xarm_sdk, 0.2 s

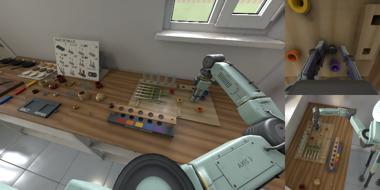R 769 -206 29, 0 0 -100, 100 0 0, 40. Base. Camera 235 20 501, 68 18 -71, 25 -97 0
arm.set_servo_cartesian([769.2, -205.6, 28.9, 179.9, 0.0, 90.2])
arm.set_gripper_position(283)
base.move(0.0, 0.0, 0.0)

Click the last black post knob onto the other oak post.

arm.set_servo_cartesian([768.5, -205.8, 28.6, 179.9, 0.0, 90.2])
arm.set_gripper_position(0)
base.move(-0.1, 0.0, 0.0)
